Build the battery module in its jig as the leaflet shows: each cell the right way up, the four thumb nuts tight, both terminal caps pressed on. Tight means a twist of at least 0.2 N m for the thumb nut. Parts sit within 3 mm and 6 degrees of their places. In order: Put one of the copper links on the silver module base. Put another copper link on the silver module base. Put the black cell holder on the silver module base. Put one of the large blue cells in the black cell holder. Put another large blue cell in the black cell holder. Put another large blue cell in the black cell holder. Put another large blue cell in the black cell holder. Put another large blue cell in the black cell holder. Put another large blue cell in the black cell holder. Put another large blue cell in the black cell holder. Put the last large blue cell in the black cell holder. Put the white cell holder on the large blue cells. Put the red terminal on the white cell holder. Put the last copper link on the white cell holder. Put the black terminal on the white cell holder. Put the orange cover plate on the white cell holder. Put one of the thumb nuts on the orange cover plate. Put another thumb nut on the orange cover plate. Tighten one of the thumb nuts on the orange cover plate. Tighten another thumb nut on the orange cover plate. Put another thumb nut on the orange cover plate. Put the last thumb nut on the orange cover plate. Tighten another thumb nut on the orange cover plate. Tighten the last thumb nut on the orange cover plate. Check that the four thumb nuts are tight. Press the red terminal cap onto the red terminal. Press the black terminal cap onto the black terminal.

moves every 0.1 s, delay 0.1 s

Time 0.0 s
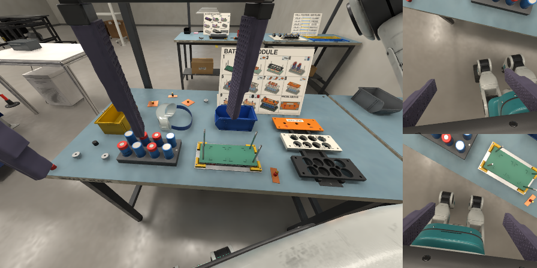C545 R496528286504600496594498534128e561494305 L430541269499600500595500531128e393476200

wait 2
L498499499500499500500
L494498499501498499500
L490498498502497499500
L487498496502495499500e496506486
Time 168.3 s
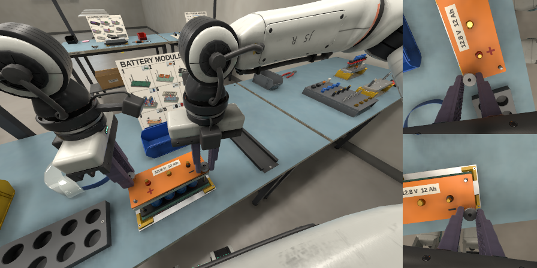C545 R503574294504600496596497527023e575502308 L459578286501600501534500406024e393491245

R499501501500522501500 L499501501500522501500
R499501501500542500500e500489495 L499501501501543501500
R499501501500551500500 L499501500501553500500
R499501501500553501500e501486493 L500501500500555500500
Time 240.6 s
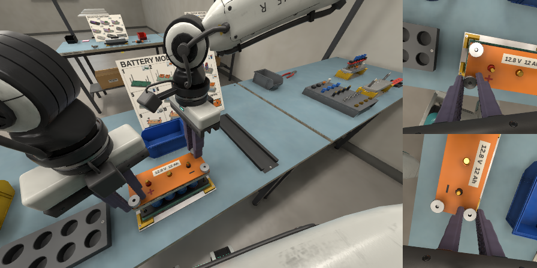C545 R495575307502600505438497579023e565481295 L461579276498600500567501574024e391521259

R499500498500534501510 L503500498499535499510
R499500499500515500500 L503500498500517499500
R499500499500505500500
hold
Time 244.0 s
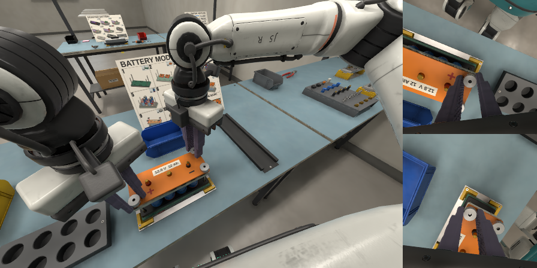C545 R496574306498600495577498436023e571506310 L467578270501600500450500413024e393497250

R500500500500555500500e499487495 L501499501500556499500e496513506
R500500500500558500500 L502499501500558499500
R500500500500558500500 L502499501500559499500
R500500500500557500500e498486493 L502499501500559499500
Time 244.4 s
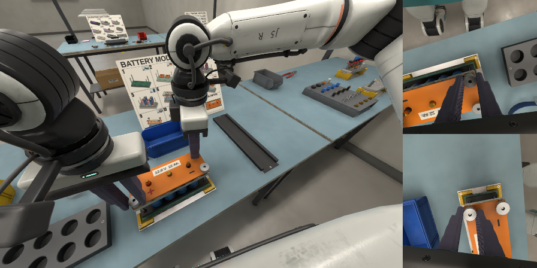C545 R496575306496600497521498402023e570502308 L464578268501600499407500463024e392503253

R500500499500557500500 L502499501501559499500
R501501499500558501500 L503499501501559499500e499512505
R501501499500558501500 L503499501500559499500
R500501499499558500500e496484491 L503499501500559499500
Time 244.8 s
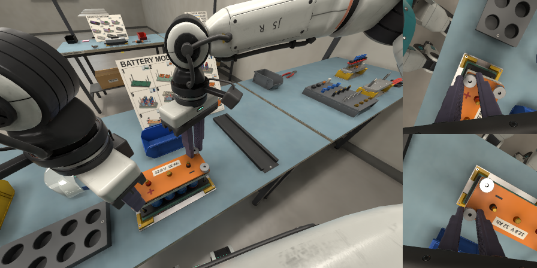C545 R495575305495600502438498422023e570495305 L461578269500600499412500548024e391509255

R500501498499557500500 L503498501500559499500
R500501498500557501500 L504498500500559498500
R500501498500558501500 L504498500500559498500e500512504
R499501499499558501500 L504499500500559499500e501509504
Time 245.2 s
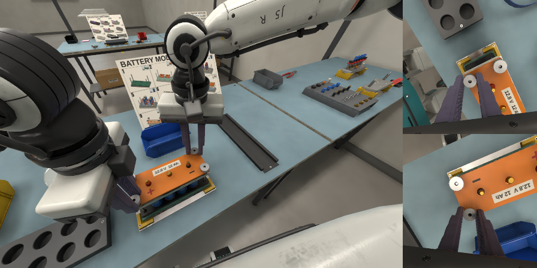C545 R495575306498600506400497509023e568489301 L460578273498600500492500600024e391515258

R499501499499557501500 L504499500499559499500
R499501499500557501500 L504499500499559499500
R498501499500558500500e488481483 L503499499499559499500
R498501499500554501514 L503499499499556499515
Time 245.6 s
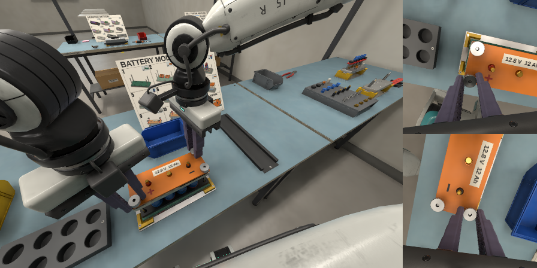C545 R495575307503600505444497583023e565482296 L462578276498600500572501569024e391520260

R499501499500536501510 L503499499499538499510
R499501499500516501500 L503499499499518499500
R499501500500505500500
hold
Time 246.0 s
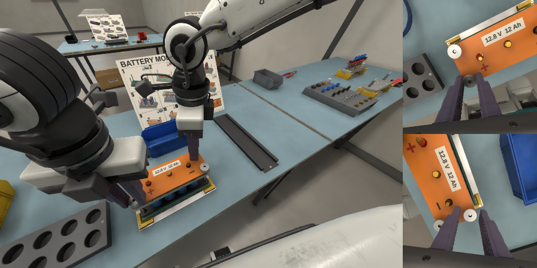C545 R495575307504600503497498600037e562477291 L464578276499600501598501520024e392524261

hold
R500500500
hold
hold
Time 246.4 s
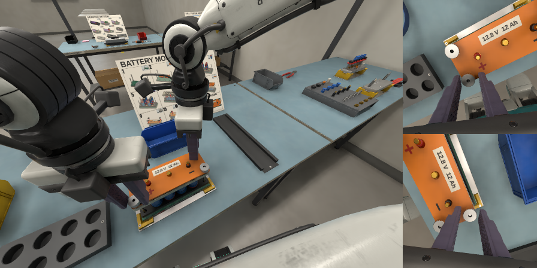C545 R495575307505600503498497600033e561477291 L464578276499600500598501519034e392524261

R500500500500476500500 L500500500500476500500e498492497
R500499500500451500500 L499500500500452500500
R501500500500443500500 L500500500500443500500
R500500500501443500500 L500500500500443500500
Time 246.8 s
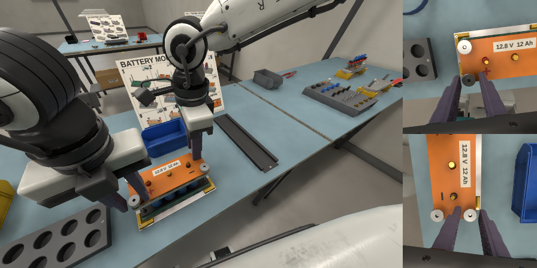C545 R494575307503600504452497588033e563480294 L462578276499600500579501561034e391522260

R499500500500443500500 L500500500500443500500
R499500500500443500500 L500500500500442500500e499486495
R500501500500443500500 L500500500500442500500
R500501499500442500500e504514509 L500500500500443500500
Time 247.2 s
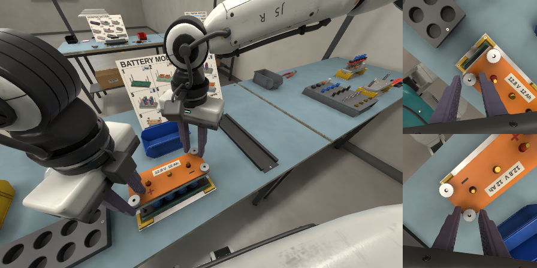C545 R494575306498600505402497520033e567488300 L460578273499600499503501600034e391517258

R500500500500442500500 L500500500500443499500
R500499500500443500500 L500500501500442499500e499486493
R500500500500443500500 L500500500500442500500
R501500500500443500500 L500500500500443500500
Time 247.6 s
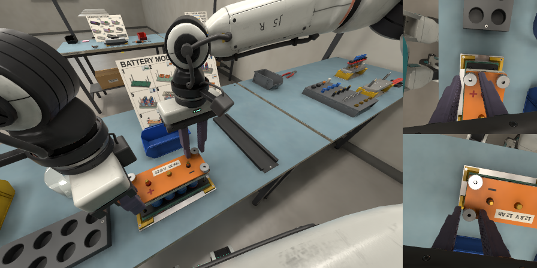C545 R495575305495600502423497437033e569494305 L461578270500600499425501566034e390511256

R500500500500443500500e502512506 L500500500500443500500
R499500500500442500500 L500500500500443500500
R500500500500442500500 L500500500500443500500e503484494
R500500500500443500500 L500501500499443500500
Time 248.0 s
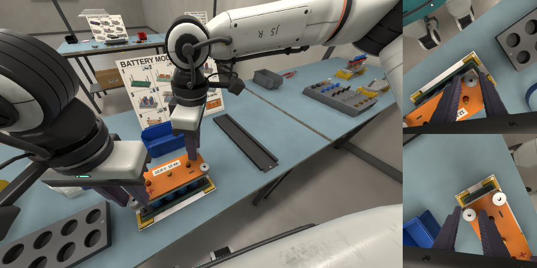C545 R496575305495600498489497401033e570500308 L463578269501600500400501496034e391505254

R500500500500443500500 L500500500500442500500
R499501500501443500500e500510504 L500500500500442500500
R499500500500443500500 L501500500500443500500
R500500499500446499479 L501500500500447500479e506484493
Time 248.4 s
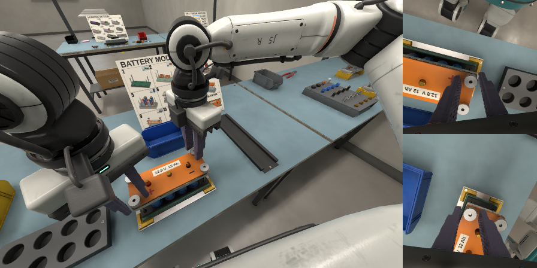C545 R496575306498600495569498428033e570506310 L467579269501600500440501420034e393499251

R500500500500467500500 L500500500500467500500
R500500500500489500500 L500500500500489500500
R500500500 L500500500
hold
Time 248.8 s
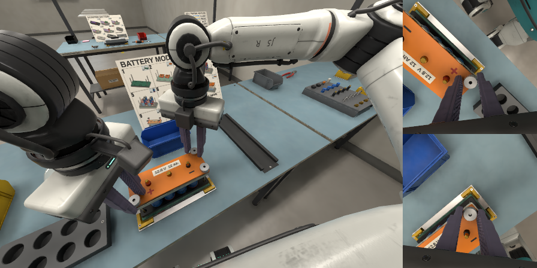C545 R496575306501600495596498471024e570509311 L468578271501600501487501401024e394494249

L500500501500500500500
R500500500500504500500 L500500501500504500500
R500500500500524500500 L500500501500524500500
R500500500500546500500e500489496 L500500501500546500500
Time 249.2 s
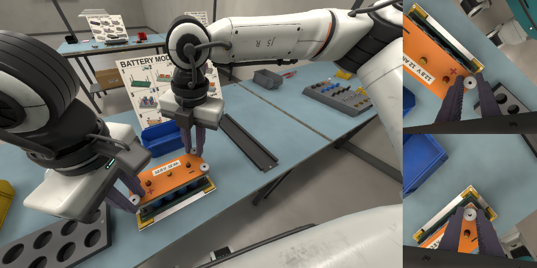C545 R496575306501600495595498469024e570509311 L468578271501600501485501401024e394494249

R500500500500556500500 L500500501500556500500
R500500499500557500500 L501500502500558500500
R500500499500557501500e500487495 L501500502500559500500e497514507
R500500499500557501500 L501500503501559499500
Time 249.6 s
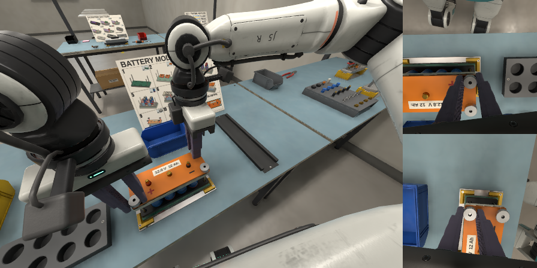C545 R496575306497600496536498407024e570505310 L465579268500600499414500449024e392501252

R500500499500557500500 L502501503501559499500
R500500499500558500500e498486493 L502501503501559499500
R500500499500558501500 L503501503501559499500
R500500498500558501500 L503501501500559499500e498513505
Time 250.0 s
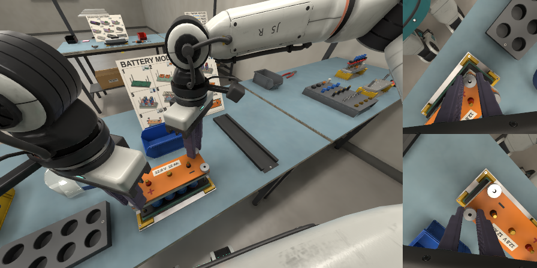C545 R495575305495600501451498413024e570499307 L462578269500600499406500533025e391507255

R500499498499558500500 L502501499500559499500
R500499499499558500500e496483491 L501500499500560499500
R499499499500558500500 L500500499500560500500
R499500500500558500500 L500500499500559500500
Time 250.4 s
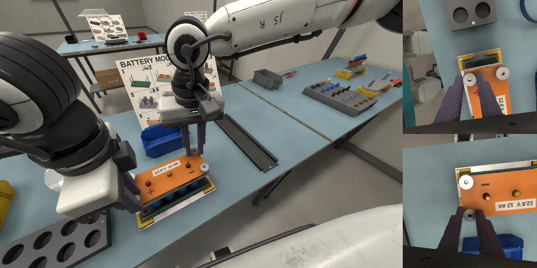C545 R495575305496600504402497481024e569493304 L460579272500600500466500594025e390513257

R499500500500558500500 L500500499500558500500e501512504
R499500501500559500500 L500501500500558500500
R500500500500559500500e492481485 L500501500500559500500
R500499500500559500500 L500500501500559500500
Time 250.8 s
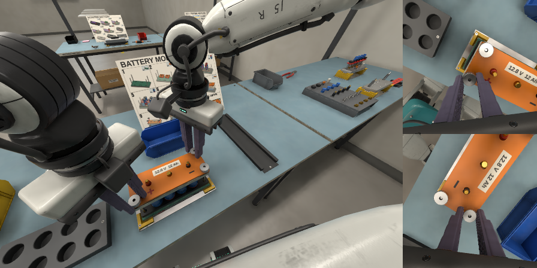C545 R494575306501600505423497563024e566486299 L461579275500600500551500586024e390519259

R501499500500558500500 L500500501500558500500e502510504
R502500500500554500500 L501500501501554500500
R502500500500534500500 L501500501501535500500
hold
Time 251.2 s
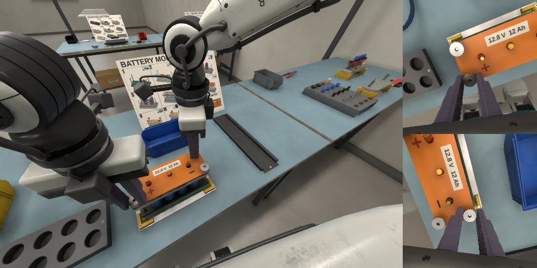C545 R494575307504600504486497599024e562478292 L464579276500600500596500529024e391524260

R500500499499503500500
L502500501
hold
R500500499500500500515 L502500501501501500514
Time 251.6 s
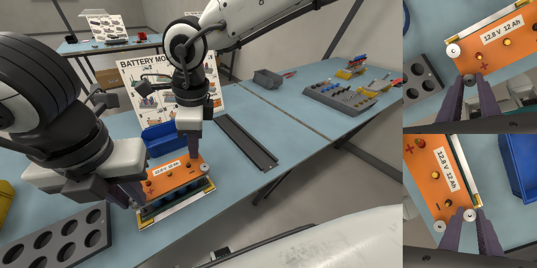C545 R495575307504600503497497600023e562477291 L464579276499600500598501519024e391524261

R500500499500500500512 L502500501501501500513
hold
hold
hold
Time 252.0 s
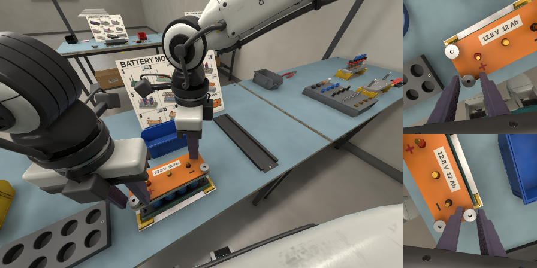C545 R495575307505600503497497600035e561477291 L464579276499600501598501518038e391524261

hold
R500499501500499500500 L500500500500498500500
R500496500500492500500 L500496500500490500500
R500493499500483500500 L499491501500480500500
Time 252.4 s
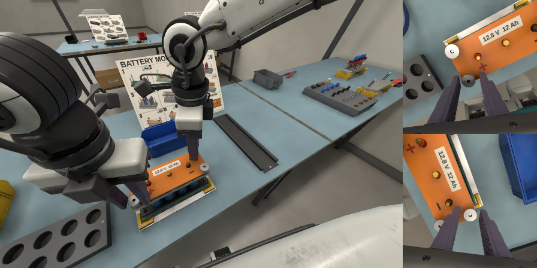C545 R495575307505600503495497600035e562477291 L464579276499600501598500521037e391524261

R500491498500472500500 L498489503500469500500
R501490497500462500500 L497489506499459500500e497484494
R505494494500458500500 L495493510499455500500
R507498490500458500500 L494498513500454500500
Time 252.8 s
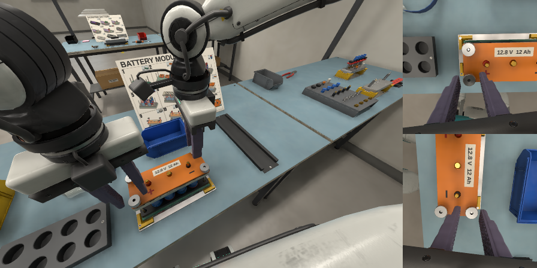C545 R495570305502600505450497586035e565479293 L461574278499600500574501567037e391519259

R507500488500458500500 L493500513500454500500
R507500488500457500500 L492500513500454500500
R507500489500457499500 L492501514501454500500
R506501489500457499500 L492501514501454500500e496492493
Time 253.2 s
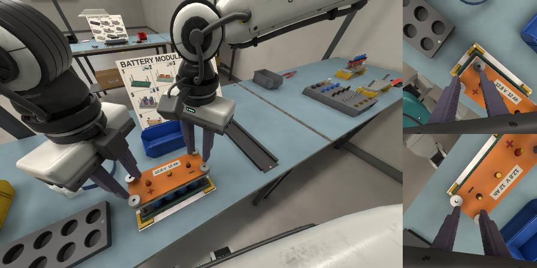C545 R498570300499600506407497538035e571484297 L456574282499600499513501599037e390516257

R505500489500458500500e507508505 L491501513500454500500
R506500488500458500500e508508504 L492501511500456500500
R506501490500459500500e507509505 L496506506500463500500
R505503492500462500500 L498510503500470500500
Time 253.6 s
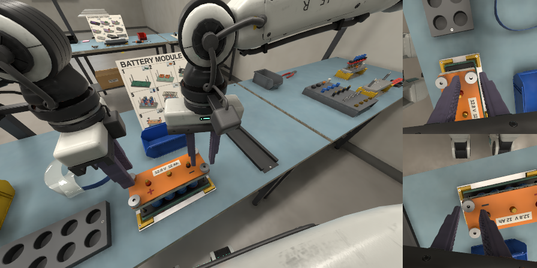C545 R501570294496600505403497474035e575488299 L453575284500600499448501585037e388513255

R503506495500468500500 L499510501501476500500
R501510498500474500500 L500509500501481500500
R501510499500479499500 L500505500500490500500
R501508500500484499477 L500502499500497500476
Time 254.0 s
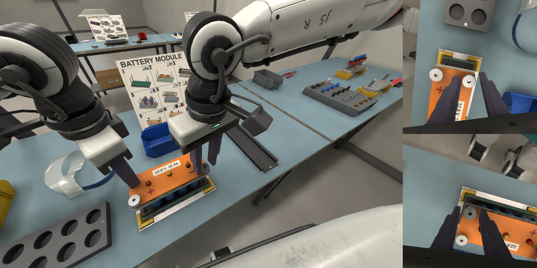C545 R502573292494600503423497437035e576493303 L453579284500600499423501564037e388514254

R500505500500491500500 L500500499
hold
hold
hold
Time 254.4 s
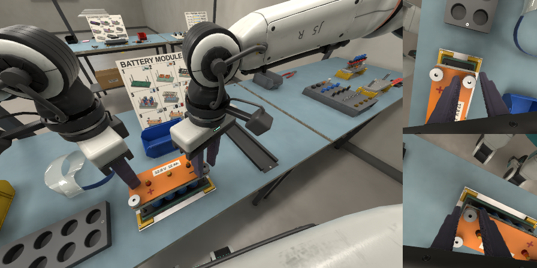C545 R502575292495600502434498425027e576495304 L453579283501600499422501562027e388514254

hold
R501500500500504500500 L499500501500504501500
R501500500500525500500 L499500501500525501500
R501499500499547500500e498485491 L499500501500547500500
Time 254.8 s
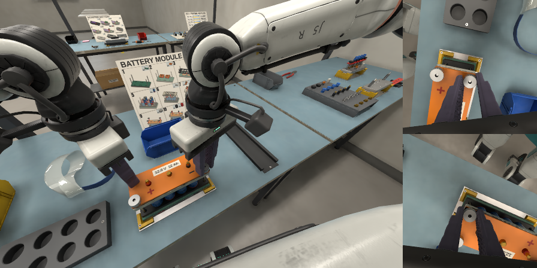C545 R502575292494600502428497430023e576495304 L453579283500600499426501568024e388514254

R501499501499557500500 L499500500500557500500
R501499501500559500500 L499500500501560500500
R501499501500560499500 L500501500500560500500e498508501
R501498501500560499500 L500501499500559500500
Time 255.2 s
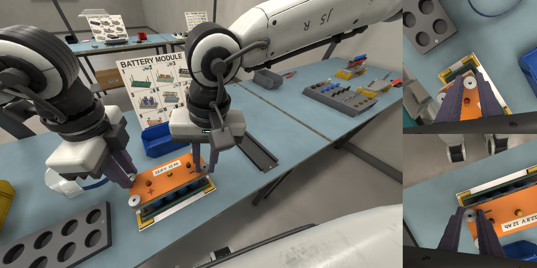C545 R502575292497600505400496506024e575489300 L452579287500600500502500600025e387518255

R501498501500560499500e493478483 L500501499500559500500
R501499500500556500500 L500501499500556501500
R500499500500535500500 L500501498499535501500
R500499500500513500500 L500501498499513501500
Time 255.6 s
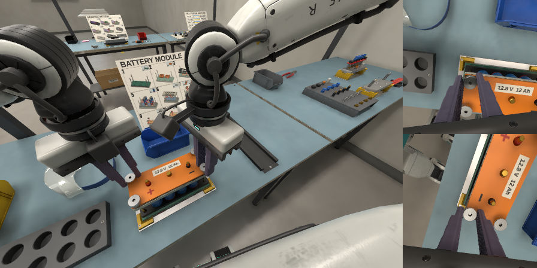C545 R502575294501600505436497577024e572481293 L454579289500600501574500567025e387522256

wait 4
R499498500
hold
hold
R499498499500500500515 L499501498499500500514
R499498499500500500512 L499501498499500500512
hold
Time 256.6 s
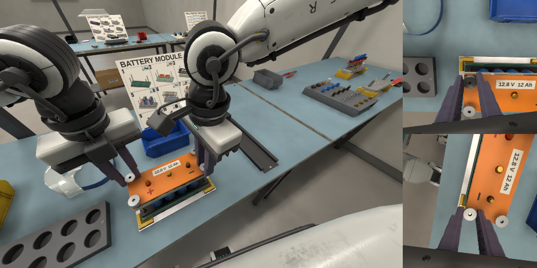C545 R502575294502600505440497580024e572480293 L454579289500600501577500563024e387522256

hold
hold
hold
R500496500500496500500 L500496500500496500500
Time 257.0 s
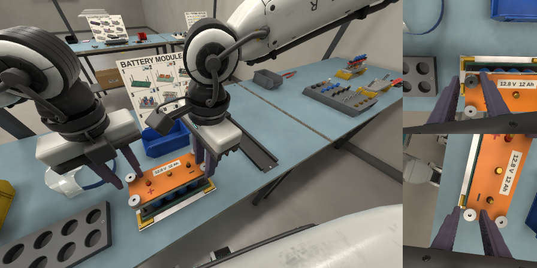C545 R501575293502600505440497580036e572479292 L454579289499600500577500563038e387522257

R500489500500488500500 L501489499500489500500
R497487505500478500500 L504486495500479500500
R493490513500467499500 L508489488500469500500e503486499
R490495519500460499500 L512494481500462500500e503483498
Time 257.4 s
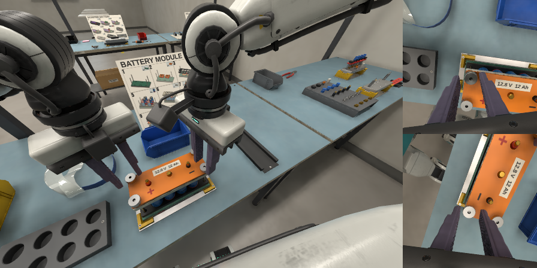C545 R501571294501600505427497568036e573481294 L454576288499600500565500576036e388520257

R488499521500458500500 L514497477500460500500
R488503521501459500500 L513500478500460500500
R489506519501461500500 L512504481500462500500
R492509513500467500500 L508508487499469499500
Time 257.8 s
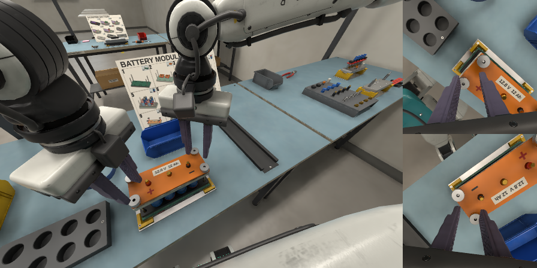C545 R496570302498600505401498513036e570488300 L458574277499600500512500599036e390513256

R497512506500476501500 L503512495499478499500
R499511502501485501476 L501511499500486499476
R500505500 L500506500500494500500
R500501499500499500500
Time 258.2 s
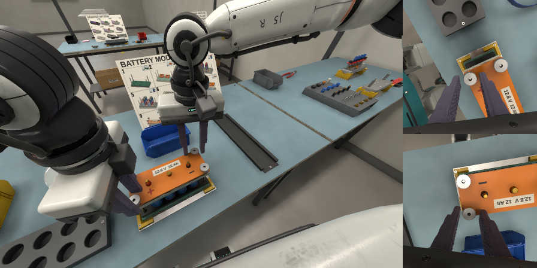C545 R494574306496600504403497476036e569494304 L460578272500600499477501597036e391512257

hold
hold
hold
R499500500500514501500e499493496 L500499499500513500500
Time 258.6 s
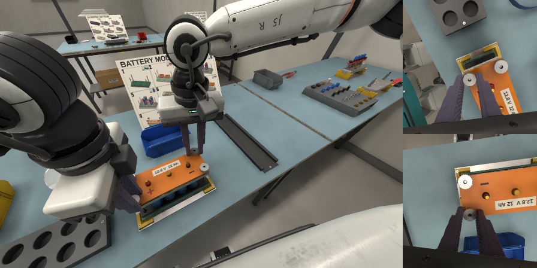C545 R494575306496600504404498473024e569494305 L460579272500600500475500597024e391512257

R499500499500537501500 L500499500500537500500e500505502
R499500499500553500500 L500499500500553500500
R499500499499558500500 L500499500500558500500
R499500500500559500500 L500500501500559500500
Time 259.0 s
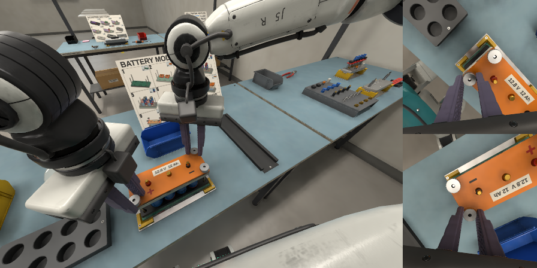C545 R494575306498600506402497519024e568490302 L461579274499600500521500598025e390515258

R500500501500559500500e493481486 L500500501500559500500e501510504
R500500501500546501500 L501500502501546500500
R500500500500522500500 L501500502501522500500
R500500500500506500500
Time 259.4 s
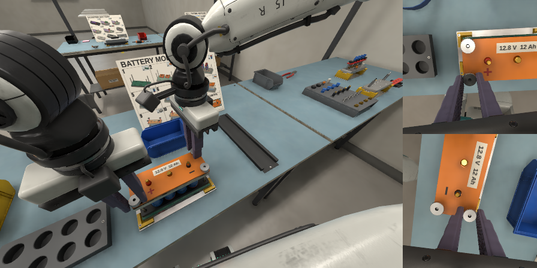C545 R494575307502600505441497581024e565483297 L463579276499600500582501557024e391520259

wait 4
R501500500
hold
R502501501
hold
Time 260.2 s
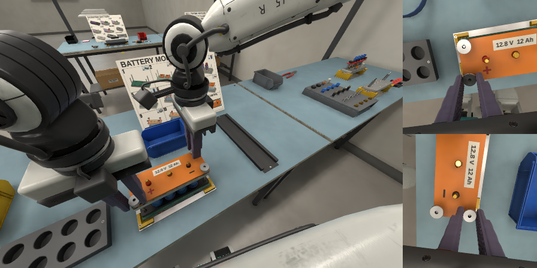C545 R494575307503600505450497587023e565483297 L463579276499600500588501548024e391520260

hold
R502501500500501500515 L502500502500500499514
R502501500500501500510 L502500502500500499509
hold
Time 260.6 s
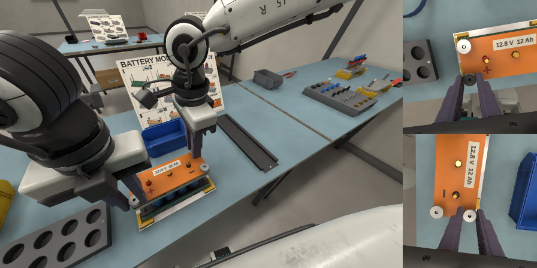C545 R494575307502600505450497587023e566483297 L463579276499600500588501548024e391520260

L501500501501500500500
R502501501500500499500
R500500501 L500500499
hold
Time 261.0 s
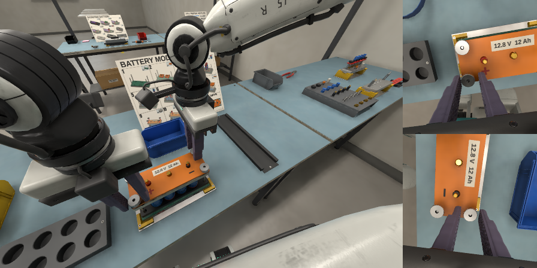C545 R495575307502600505451497587033e565483297 L463578276499600500588500548033e391520260

hold
R499495500 L500496501
R499488500 L499489501
R499478500 L499479501
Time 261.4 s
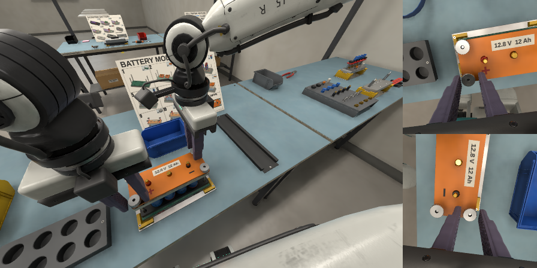C545 R494574307503600505451497587033e565483296 L463578276499600501588500548033e391519259

R500468500 L501470501
R501468500 L502469500
R501475499 L501477499e504483497
R500485500 L500488499e501485495
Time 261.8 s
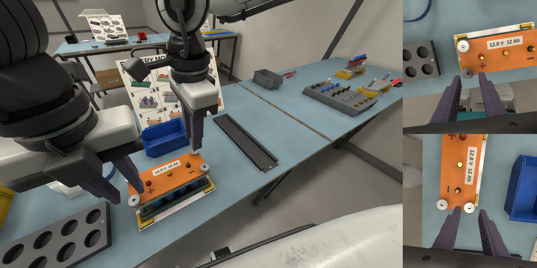C545 R494562307502600505451497587033e567480293 L463566276500600501588500548033e392514259

R500494500 L500495500
R500499500
R500500500
hold
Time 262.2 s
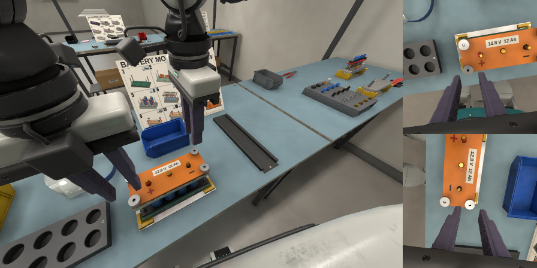C545 R494558307503600505451497587033e568479292 L463563276499600500588500548033e392510258

B496500505
B485500518
B469499534
B455498549
